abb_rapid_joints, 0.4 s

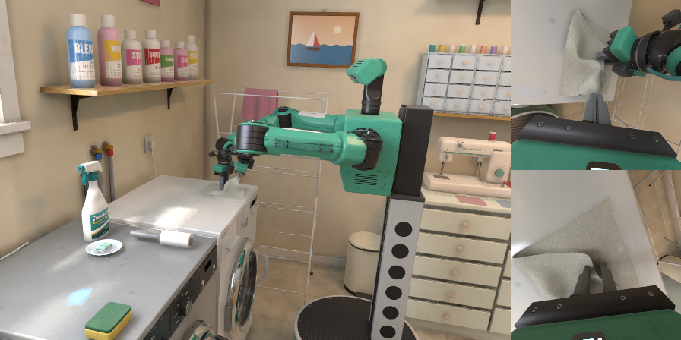R joints 93 19 -112 73 -86 74 71, 696 -113 16, 4 -9 -100, -30 -95 8, 20. L joints 98 29 -108 107 79 -37 89, 591 -30 111, 28 -56 -78, 0 -81 58, 2. Torso joints 619. Camera 148 1584 603, 22 -94 -27, -97 -24 4
T_ROB_R: MoveAbsJ [93.0,18.7,-111.6,73.3,-86.3,73.9,71.2], vmax, fine, tool0;
T_ROB_R: g_MoveTo 20.0;
T_ROB_L: MoveAbsJ [98.2,29.3,-108.2,107.2,79.3,-37.0,89.5], vmax, fine, tool0;
T_ROB_L: g_MoveTo 1.9;
Set_torso [619.2];

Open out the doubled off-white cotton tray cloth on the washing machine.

T_ROB_R: MoveAbsJ [93.0,14.7,-112.6,69.4,-86.0,77.6,70.9], vmax, fine, tool0;
T_ROB_R: g_MoveTo 3.0;
T_ROB_L: MoveAbsJ [98.2,29.3,-108.2,107.2,79.4,-37.0,89.4], vmax, fine, tool0;
T_ROB_L: g_MoveTo 1.6;
